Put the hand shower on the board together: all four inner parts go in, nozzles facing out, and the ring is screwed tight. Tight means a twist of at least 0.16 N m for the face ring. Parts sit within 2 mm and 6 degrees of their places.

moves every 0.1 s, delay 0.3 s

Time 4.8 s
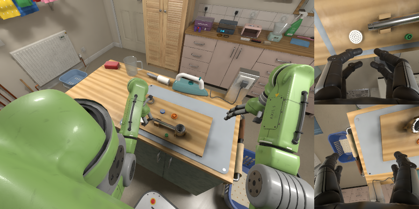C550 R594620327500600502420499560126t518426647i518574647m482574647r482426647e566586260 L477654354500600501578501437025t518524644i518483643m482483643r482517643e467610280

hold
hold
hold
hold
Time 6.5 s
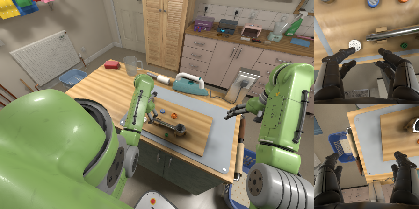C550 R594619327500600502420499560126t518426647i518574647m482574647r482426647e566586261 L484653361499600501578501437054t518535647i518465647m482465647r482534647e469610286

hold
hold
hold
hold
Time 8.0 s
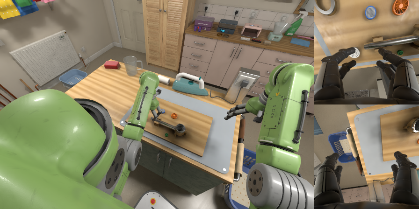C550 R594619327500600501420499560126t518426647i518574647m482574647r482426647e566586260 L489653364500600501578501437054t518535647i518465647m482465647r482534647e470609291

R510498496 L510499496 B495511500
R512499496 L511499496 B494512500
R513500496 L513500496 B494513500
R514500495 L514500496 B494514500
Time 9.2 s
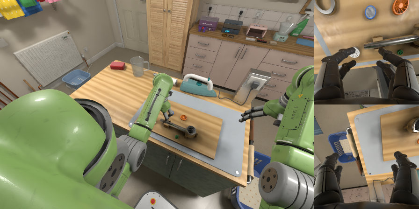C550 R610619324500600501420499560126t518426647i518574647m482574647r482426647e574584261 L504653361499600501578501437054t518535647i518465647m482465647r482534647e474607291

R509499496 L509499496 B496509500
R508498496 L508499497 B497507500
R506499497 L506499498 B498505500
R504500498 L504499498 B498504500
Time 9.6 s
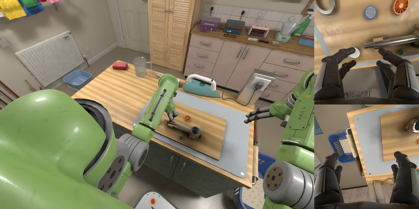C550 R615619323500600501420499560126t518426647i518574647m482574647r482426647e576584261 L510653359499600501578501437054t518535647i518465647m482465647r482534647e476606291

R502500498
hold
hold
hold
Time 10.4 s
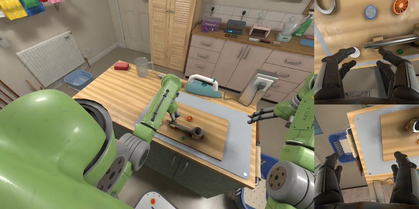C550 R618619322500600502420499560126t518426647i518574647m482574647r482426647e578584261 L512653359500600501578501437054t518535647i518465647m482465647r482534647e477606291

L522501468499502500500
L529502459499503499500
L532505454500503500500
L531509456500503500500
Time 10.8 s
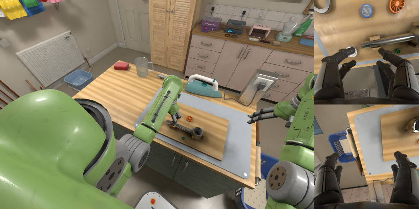C550 R618619322500600501420499560126t518426647i518574647m482574647r482426647e578584260 L515653355500600500577501437054t518535647i518465647m482465647r482534647e477606289

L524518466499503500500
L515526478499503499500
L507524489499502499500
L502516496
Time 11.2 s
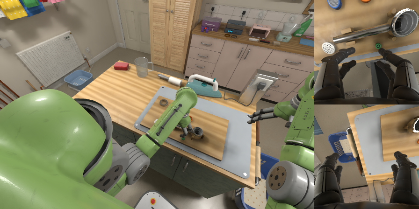C550 R618619322500600501420499560126t518426647i518574647m482574647r482426647e578584261 L526655340500600501575501434054t518535647i518465647m482465647r482534647e476608282

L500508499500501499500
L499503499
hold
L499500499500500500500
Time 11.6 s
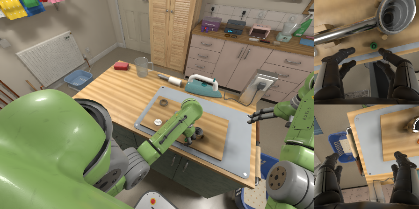C550 R618619322500600502420499560126t518426647i518574647m482574647r482426647e578584261 L532664332500600500573500431054t518535647i518465647m482465647r482534647e476612280

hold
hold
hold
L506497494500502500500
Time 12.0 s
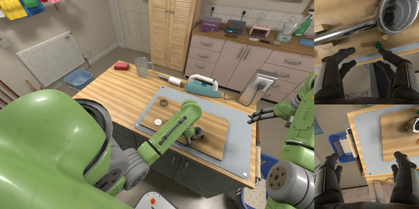C550 R618619322500600502420499560126t518426647i518574647m482574647r482426647e578584261 L532666332500600500572500431054t518535647i518465647m482465647r482534647e476613280

L513496490500505500500
L514498490500506500500
L511503491500505500500
L507503494500503500500
hold
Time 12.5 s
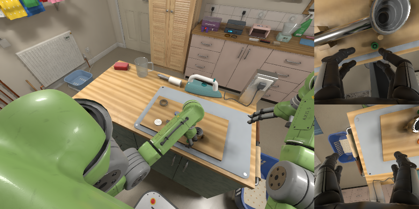C550 R618619322500600502420499560126t518426647i518574647m482574647r482426647e578584261 L535665330500600500570500428054t518535647i518465647m482465647r482534647e477612280

L500500499
hold
hold
Le501514501
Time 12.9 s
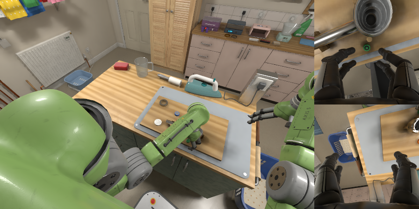C550 R618619322500600502420499560126t518426647i518574647m482574647r482426647e577584261 L538666328500600500566500425054t518535647i518465647m482465647r482534647e478612280

Le501514501
hold
hold
hold
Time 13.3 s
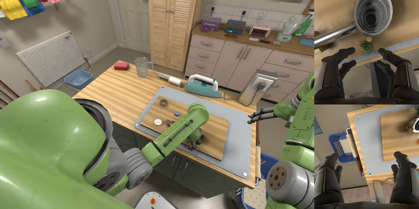C550 R618619322500600502420499560126t518426647i518574647m482574647r482426647e578584261 L538666328500600500566500425054t518535647i518465647m482465647r482534647e478614281

L499499499
hold
L498499499
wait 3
L499503499t500495500i500505500m500505500r500495500
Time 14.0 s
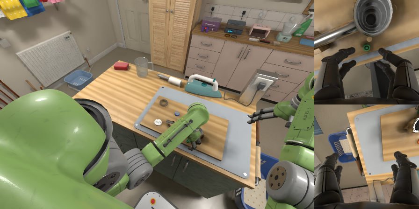C550 R618619322500600502420499560126t518426647i518574647m482574647r482426647e577584261 L538666328500600500566500425054t518535647i518465647m482465647r482534647e478615281

L499507500
Re501499501 L499510500t500495500i500505500m500505500r500495500e500509500
L499510499t500495500i500505500m500505500r500495500
L500508499t500495499i500506499m500506499r500494499
L500504499t500485496i500521494m500521494r500479494
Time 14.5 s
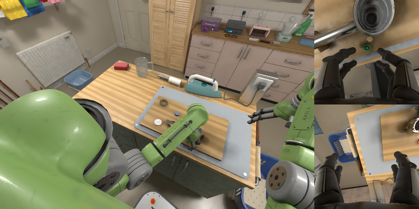C550 R618619322500600502420499560126t518426647i518574647m482574647r482426647e577584261 L538667328500600500566500425050t518533647i518467647m482467647r482533647e478616280

L499502499t500496499i500504499m500504499r500495499
Lt500502501i500497501m500497501r500504501
Lt500507502
Lt500506502
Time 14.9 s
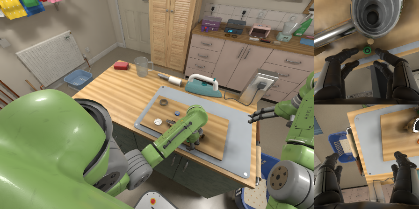C550 R618618322500600502420499560126t518426647i518574647m482574647r482426647e577583261 L538670328500600500566500425031t518524646i518477645m482477645r482523646e478617280

Lt500505501i500496501m500497501
Lm500497501
Lt500504501i500497501
Lm500497501
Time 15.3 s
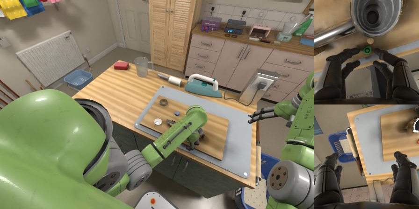C550 R618618322500600502420499560126t518426647i518574647m482574647r482426647e578583261 L538670328500600500566500425032t518524646i518476646m482476646r482525646e478617280

Li500497501
Li500497501m500497501
hold
Lt500501500
Lt500497500i500501501m500502501r500497500
L500500500t500491500i500508500m500508500r500492500
L501499500t500487500i500512500m500512500r500488500
L501500499t500495499i500504499m500503499r500498499
L500501499t500493498i500510497m500510497r500491497
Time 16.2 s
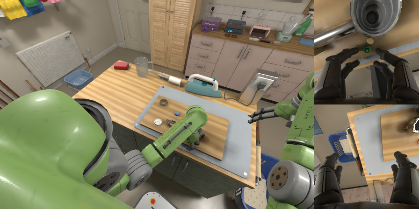C550 R618618322500600502420499560126t518426647i518574647m482574647r482426647e578583261 L538670328500600500566500425038t518528647i518474647m482474647r482526647e478617281

Lt500489496i500516494m500516494r500484494
L499499499t500486495i500520493m500520493r500480493
L499492499i500517494r500486495
L500482500m500508497
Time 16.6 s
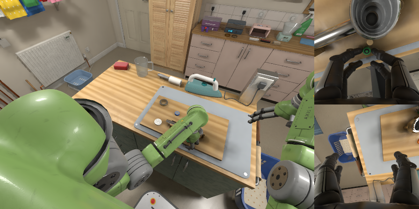C550 R618618322500600502420499560126t518426647i518574647m482574647r482426647e577583261 L538670328500600500566500425017t518517646i518484645m482485645r482516645e478617281

L501470501
L504462502e509483507
L515465508i500517493e518484514
L525475514e527486520
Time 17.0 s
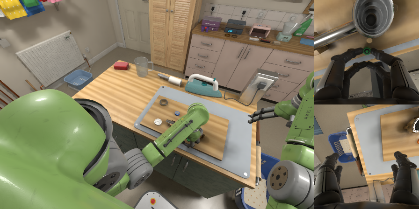C550 R618618322500600502420499560126t518426647i518574647m482574647r482426647e577583261 L538665328500600500566500425014t518515646i518485646m482494643r482506642e478615281

L528489516
L525499514
L517504509
L509505504
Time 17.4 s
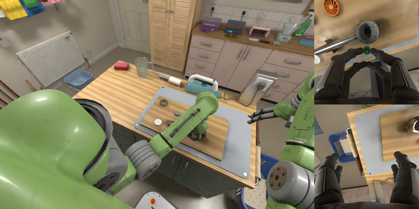C550 R618619322500600502420499560126t518426647i518574647m482574647r482426647e578584261 L544654332500600500566500425014t518515646i518485646m482494643r482506642e485610286

L502504500
L500501499
L499500500501501499500
hold
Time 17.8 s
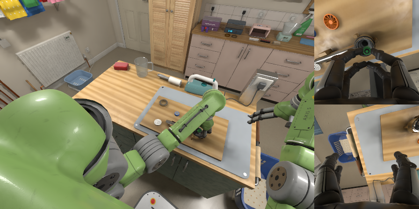C550 R617619322500600502420499560126t518426647i518574647m482574647r482426647e577584260 L552655336499600499566500425014t518515646i518485646m482494643r482506642e492608290

hold
hold
hold
hold
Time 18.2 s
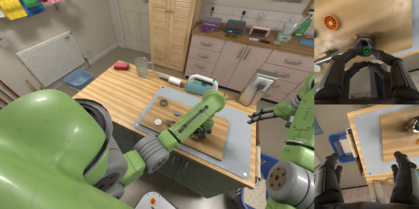C550 R618619322500600502420499560126t518426647i518574647m482574647r482426647e577584261 L552655337500600500566500425014t518515646i518485646m482494643r482506642e492609291

L497501501
L496502503
L496502503
hold
hold
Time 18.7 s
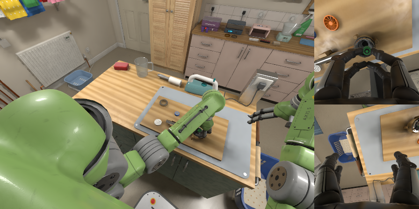C550 R618619322500600502420499560126t518426647i518574647m482574647r482426647e577584261 L552656337500600500566500425014t518515646i518485646m482494643r482506642e492609291

hold
hold
hold
hold
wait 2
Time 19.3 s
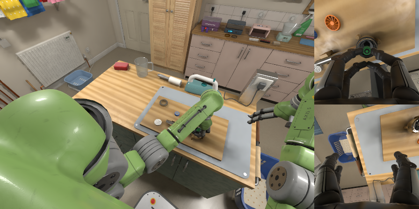C550 R618619322500600502420499560126t518426647i518574647m482574647r482426647e577584261 L551656338500600500566500425014t518515646i518485646m482494643r482506642e491610291

L499500499
hold
L499501499
hold
L499500499
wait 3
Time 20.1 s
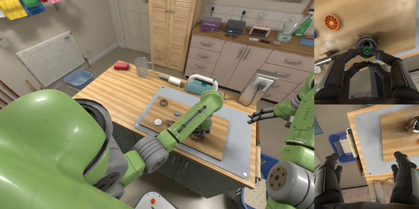C550 R618619322500600502420499560126t518426647i518574647m482574647r482426647e577584261 L551657338500600500566500425014t518515646i518485646m482494643r482506642e491610291

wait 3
L499499499
L499498499
hold
L499500499
hold
hold
L499500500
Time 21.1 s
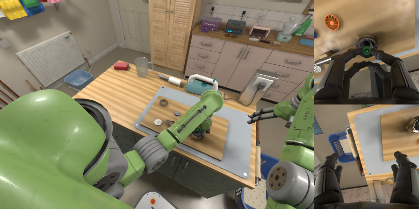C550 R618619322500600502420499560126t518426647i518574647m482574647r482426647e577584261 L551656338500600500566500425014t518515646i518485646m482494643r482506642e491610291

hold
hold
L499499499
hold
hold
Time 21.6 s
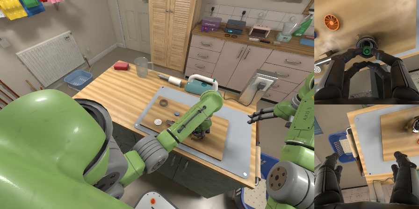C550 R618619322500600502420499560126t518426647i518574647m482574647r482426647e577584261 L551657338500600500566500425014t518515646i518485646m482494643r482506642e491610291

Lt500494498i500509497m500504499r500496499
Lt500499500i500501500m500501500r500499500
Lt500501500i500499500m500499500r500501500
Lt500501500i500498500m500498500r500502500
Lt500502500i500498500m500498500r500502500
Lt500503500i500498500m500497500r500503500
hold
Lt500501500m500492502r500506502
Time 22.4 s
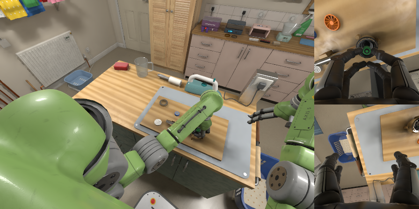C550 R618619322500600502420499560126t518426647i518574647m482574647r482426647e577584261 L551657338500600500566500425018t518517646i518483646m482493643r482508643e491610291

Li500499500m500491502r500508502
Li500499500m500491502r500508503
Lt500501500i500499500r500506502
Li500499500m500497501
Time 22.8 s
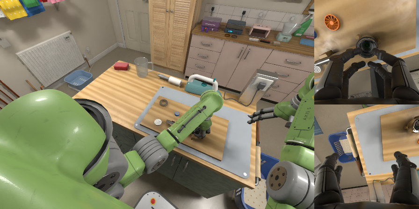C550 R618619322500600502420499560126t518426647i518574647m482574647r482426647e577584261 L551657338500600500566500425023t518520646i518481646m482489644r482511643e491610291

Lm500498501
Lr500501500
hold
L498495501500499500500t500506500i500494500m500494500r500507500
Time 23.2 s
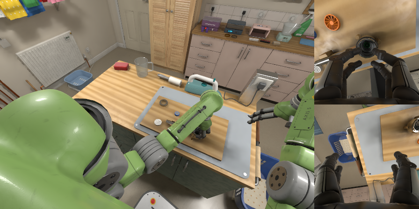C550 R618619322500600502420499560126t518426647i518574647m482574647r482426647e577584261 L551657338500600500566500425025t518521646i518480646m482480646r482519646e491610291

L495488505500498500500t500511500i500488500m500488500r500512500
L489487516500496500500t500516500i500483500m500483500r500517500
L480495531500494500500t500515500i500484500m500484500r500516500
L474503542500493500500i500489500m500489500
L471509546500493500500
L471511546500493500500
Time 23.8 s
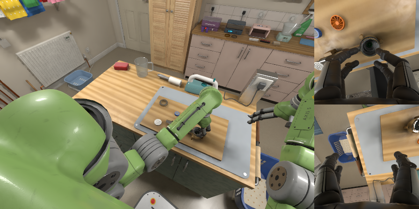C550 R618619322500600502420499560126t518426647i518574647m482574647r482426647e577584261 L549653341500600500568500427045t518531647i518470646m482470647r482530646e491608292

L471513545500493500500
L474513541501492500500
L478515534502492500500
L485515523502494500500
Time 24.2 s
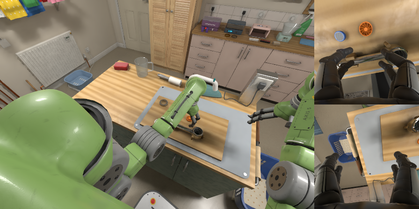C550 R618619322500600502420499560126t518426647i518574647m482574647r482426647e577584261 L539656357500600499574499433065t518540647i518460646m482460647r482540646e490608301

Re501499502 L492514511501496500500e500509507
L497509503501497500500
L499504500
hold
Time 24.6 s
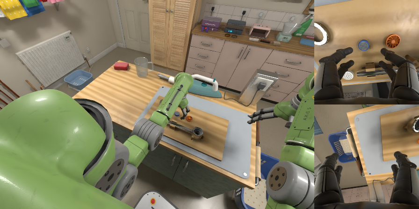C550 R618619322500600502420499560126t518426647i518574647m482574647r482426647e577584260 L529663374500600499582499442065t518541646i518459646m482459647r482540646e489609309

L500500498
hold
hold
hold
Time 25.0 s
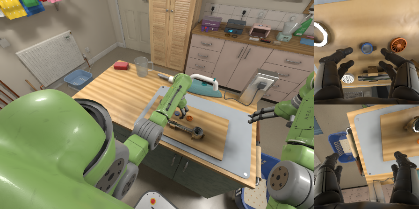C550 R618618322500600502420499560126t518426647i518574647m482574647r482426647e577583260 L528665375500600500583500444065t518541646i518459646m482459647r482540646e488610309

L499505498t500495500i500505500m500505500r500495500e501497500
L499511497
L499512498t500495500i500505500m500505500r500495500
L499509498t500495500i500505500m500505500r500495500
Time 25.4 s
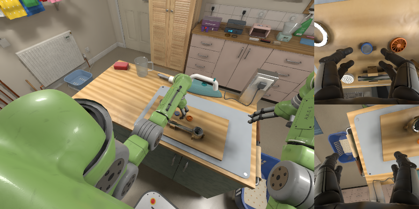C550 R618619322500600502420499560126t518426647i518574647m482574647r482426647e577583260 L528665375500600500583500444065t518541647i518459646m482460647r482540646e489610309

L499504499t500498500i500503500m500503500r500497500
Lt500494499i500509499m500509499r500491499
Lt500499500i500501500m500501500r500499500
Lt500494499i500508499m500508499r500492499
